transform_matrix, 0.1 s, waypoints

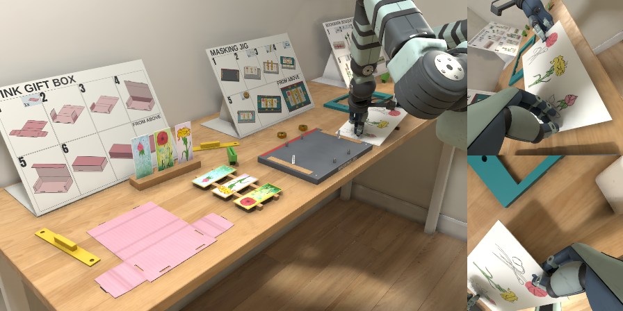R 536 -216 54, -35 87 -34, 12 -32 -94, 0, tips 13 34 104, 21 41 105, 6 42 104, -8 35 48. L 484 -24 28, 0 0 -100, -77 64 0, 6, tips 12 -31 105, 21 -53 107, 5 -48 105, -8 -34 55. Base. Camera -446 879 531, 81 -40 -43, -45 -89 0
right matrix: 0.931 0.120 -0.346 0.536 0.366 -0.318 0.875 -0.216 -0.005 -0.940 -0.340 0.054; gripper: 0.000; thumb: 0.013 0.034 0.104; index: 0.021 0.041 0.105; middle: 0.006 0.042 0.104; ring: -0.008 0.035 0.048
left matrix: -0.636 -0.772 -0.001 0.484 -0.772 0.636 -0.004 -0.024 0.004 -0.002 -1.000 0.028; gripper: 0.006; thumb: 0.012 -0.031 0.105; index: 0.021 -0.053 0.107; middle: 0.005 -0.048 0.105; ring: -0.008 -0.034 0.055
base: 0.000 0.000 0.000

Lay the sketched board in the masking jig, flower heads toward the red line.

right matrix: 0.930 0.108 -0.350 0.535 0.367 -0.283 0.886 -0.215 -0.004 -0.953 -0.303 0.065; thumb: 0.018 0.067 0.083; index: 0.014 0.023 0.095; middle: 0.003 0.028 0.095
left matrix: -0.630 -0.776 0.000 0.483 -0.776 0.630 0.005 -0.023 -0.004 0.003 -1.000 0.091; gripper: 0.005; thumb: 0.012 -0.030 0.105; index: 0.020 -0.048 0.106; ring: -0.008 -0.034 0.056
